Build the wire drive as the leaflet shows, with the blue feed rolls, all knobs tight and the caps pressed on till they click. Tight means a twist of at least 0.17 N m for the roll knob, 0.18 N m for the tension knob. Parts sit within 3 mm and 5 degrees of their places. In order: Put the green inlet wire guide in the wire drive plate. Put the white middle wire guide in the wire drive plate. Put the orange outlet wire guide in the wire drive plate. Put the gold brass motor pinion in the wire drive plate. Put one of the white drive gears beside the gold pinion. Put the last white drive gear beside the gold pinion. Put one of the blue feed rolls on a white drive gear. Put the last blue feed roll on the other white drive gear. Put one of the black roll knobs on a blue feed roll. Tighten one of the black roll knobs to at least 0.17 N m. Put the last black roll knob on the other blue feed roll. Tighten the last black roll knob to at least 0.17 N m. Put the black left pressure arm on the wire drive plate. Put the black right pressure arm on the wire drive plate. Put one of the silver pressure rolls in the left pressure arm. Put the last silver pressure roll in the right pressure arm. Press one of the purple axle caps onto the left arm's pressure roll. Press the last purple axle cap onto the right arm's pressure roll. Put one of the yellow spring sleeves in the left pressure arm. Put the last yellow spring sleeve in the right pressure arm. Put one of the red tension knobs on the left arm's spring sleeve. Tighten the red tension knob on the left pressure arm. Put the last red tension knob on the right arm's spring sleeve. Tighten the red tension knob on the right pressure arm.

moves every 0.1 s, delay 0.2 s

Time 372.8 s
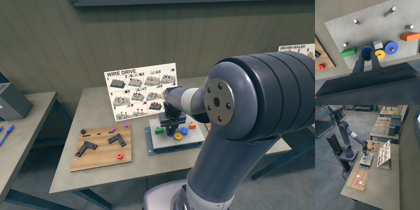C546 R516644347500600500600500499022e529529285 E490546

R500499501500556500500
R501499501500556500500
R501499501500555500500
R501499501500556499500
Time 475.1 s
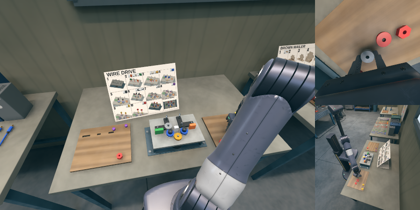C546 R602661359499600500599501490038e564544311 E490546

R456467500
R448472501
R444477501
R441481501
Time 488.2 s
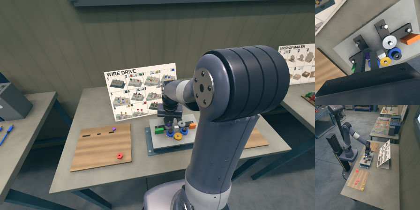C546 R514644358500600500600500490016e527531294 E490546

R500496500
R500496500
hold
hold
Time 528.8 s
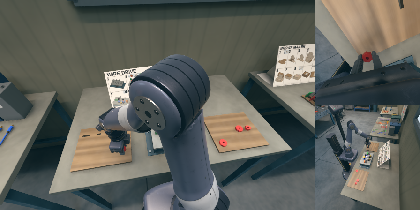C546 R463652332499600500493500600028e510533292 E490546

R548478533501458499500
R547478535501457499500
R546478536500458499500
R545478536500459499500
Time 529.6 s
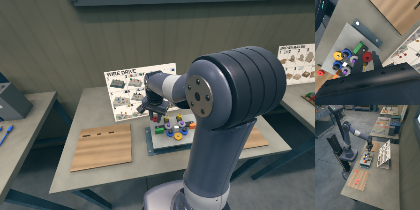C546 R501633360500600500404500528028e525530292 E490546

R518507514
R509512507500498500500
R504511503
R502507500
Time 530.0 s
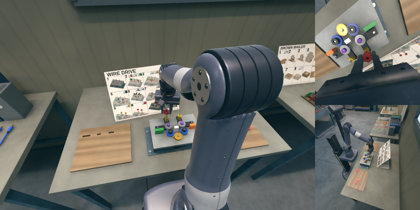C546 R512633368500600500400500508028e526532298 E490546

R500503500501500500500
hold
hold
R501499499
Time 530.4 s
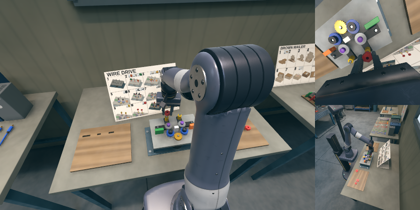C546 R512636369500600500400500507028e526532299 E490546

hold
R500502499
R500505499
R500506499
R501506499
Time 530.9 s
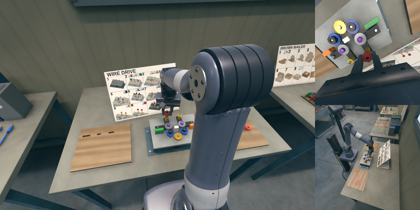C546 R512637369500600500400500507028e526532299 E490546

R501506499
R501505499
hold
hold
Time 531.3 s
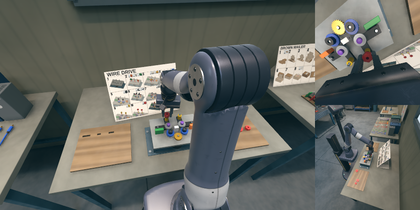C546 R512640369500600500400500507028e526533300 E490546

R501501499500523500500
R502501499500546500500
R502501499499555500500
R502501499499557500500
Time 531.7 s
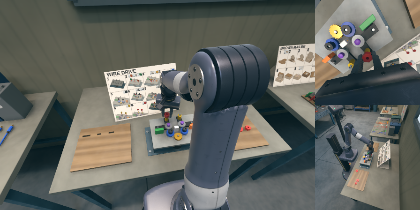C546 R512640369500600500408500539028e526533300 E490546

R501501499500557500500
R501501499500556500500
R501501499500557500500
R501501499500557500500
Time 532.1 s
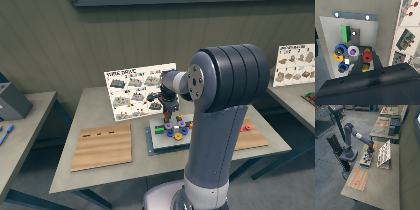C546 R512640369500600500467500595028e526533300 E490546

R501501498500556500500
R501501498500557500500
R501501498500557500500
R501501498500557500500
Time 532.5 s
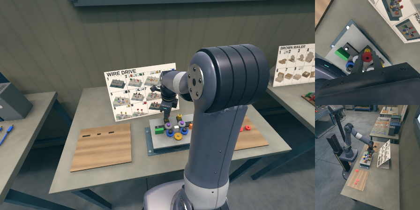C546 R512640369500600500548500587028e526533300 E490546

R500501498500556500500
R500501498500556500500
R500501498500556500500
R500501498500556500500
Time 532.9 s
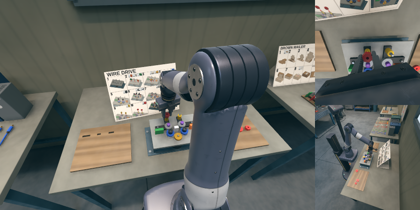C546 R512640369500600500598500522028e526533300 E490546

R500501499500556500500
R500501499500556500500
R500501499500556500500
R500500499500557500500
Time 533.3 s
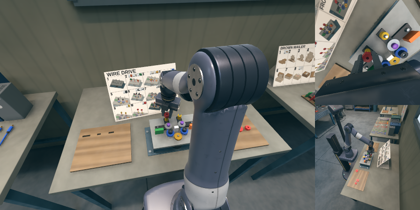C546 R512640369500600500582500443028e526533300 E490546

R500500499500556500500
R500500499500557500500
R500500499500557500500
R500500499500552500500
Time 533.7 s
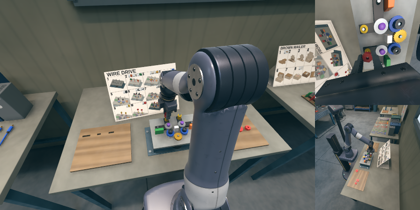C546 R512640369500600500512500401028e526533300 E490546

R500500499500532500500
R500500499500512500500
hold
hold
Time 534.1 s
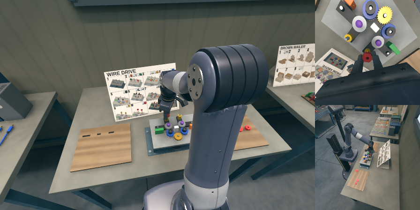C546 R512640369500600500463500407028e526533300 E490546

R500500499500500500514
R500500499500500500508
hold
hold
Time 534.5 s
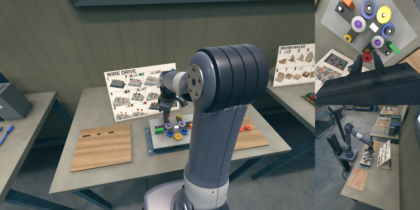C546 R512640368500600500462500407036e526533300 E490546

R500500500500496500500
R500500500500477500500
R500500500500456500500
R501499500500446500500
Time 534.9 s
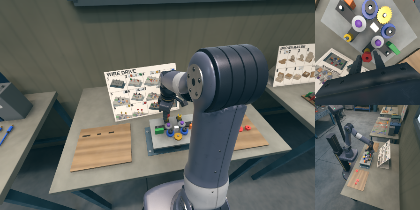C546 R512640369500600500476500403036e526533301 E490546

R501499499500445500500
R501499499500444500500
R501499500500444500500
R501500500499445500500
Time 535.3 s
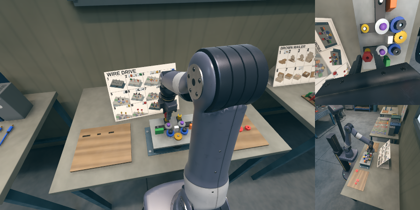C546 R512640369500600500555500417036e526533300 E490546

R501500499499444500500
R501499499500445500500
R501499500500445500500
R500499500500444500500
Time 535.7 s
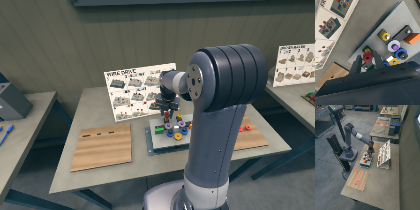C546 R512640369500600500599500485036e526533300 E490546

R500499500500444500500
R501499499500445500500
R501500500500444500500
R501499500500444500500
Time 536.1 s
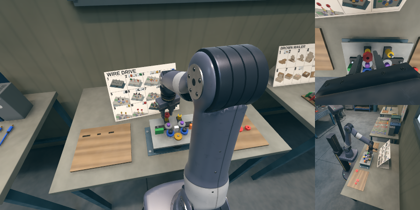C546 R512640369500600500577500563036e526533300 E490546

R501499500500445500500
R500499499500445500500
R500500499500445500500
R500500499500444500500
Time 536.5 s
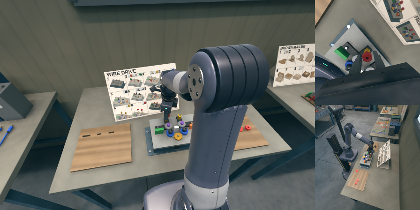C546 R512639369500600500505500600036e526533300 E490546

R501499499500444500500
R501499499500444500500
R500499500500444500500
R500499500500444500500
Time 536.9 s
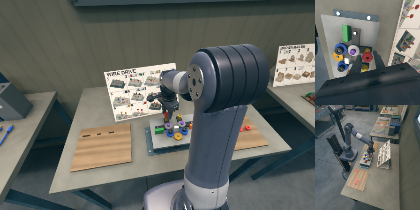C546 R512639368500600500429500571036e526533300 E490546

R500500499500449500500
R501500499500468500500
R501499499500488500500
hold
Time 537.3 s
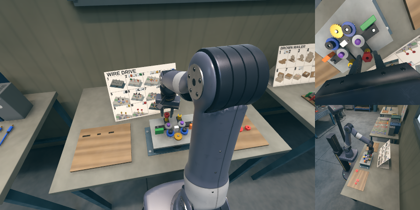C546 R512639368500600500400500509036e526533300 E490546

R500500500500500500464
R500500500
hold
hold
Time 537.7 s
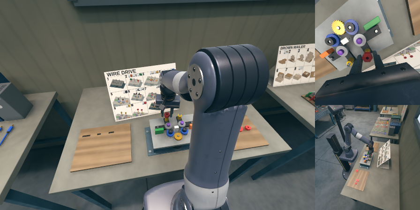C546 R512639368501600500400501507028e526533300 E490546

R500499499500504501500
R500499499500523501500
R500499499500544500500
R500500499500554500500
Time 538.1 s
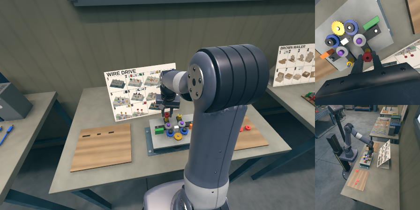C546 R512639368500600500402500521028e526533300 E490546

R501500499500556500500
R501500499500556500500
R500500499500556500500
R500500499500556500500
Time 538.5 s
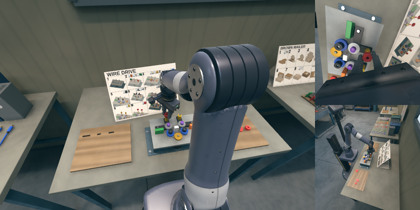C546 R512639368500600500449500586028e526533300 E490546

R500500499500556500500
R501500499500555500500
R501500499500555500500
R501500499500555500500
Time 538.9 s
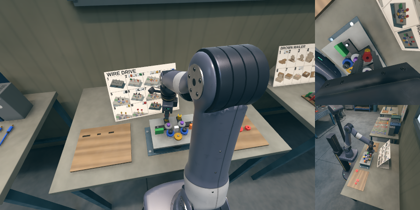C546 R512639369500600500530500595028e526533300 E490546

R501500499500556500500
R501500499500556500500
R501500499500556500500
R500500498500555500500
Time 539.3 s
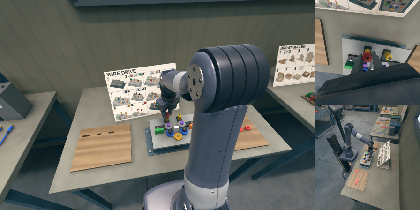C546 R512639369500600500591500541028e526533300 E490546

R500500498500556500500
R500499498500556500500
R500499499500556500500
R500499499500556500500
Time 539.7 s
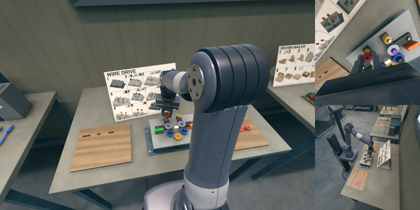C546 R512640369500600500592500460028e526533300 E490546

R500499499500555500500
R500499499500555500500
R500500499500556500500
R500500499500556500500
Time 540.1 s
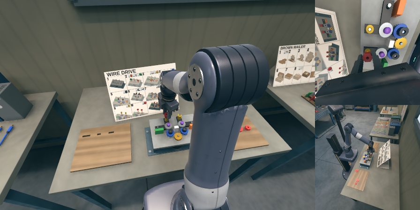C546 R512640369500600500532500405028e526533300 E490546

R500500499500552500500
R500500500500533500500
hold
hold
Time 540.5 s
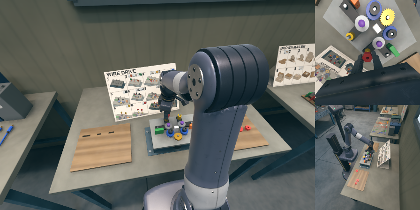C546 R512640369500600500464500407028e526533300 E490546

R500500500500500500500
R500500500500500500515
R500500500500500500508
hold
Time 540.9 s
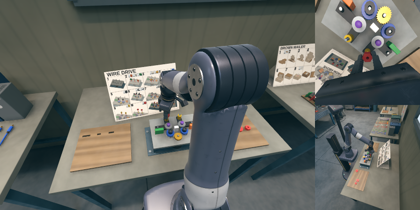C546 R512640369500600500462500407032e526533301 E490546

hold
R500499499500496500500
R500500499500477500500
R501500499500456500500
R501500500500447500500
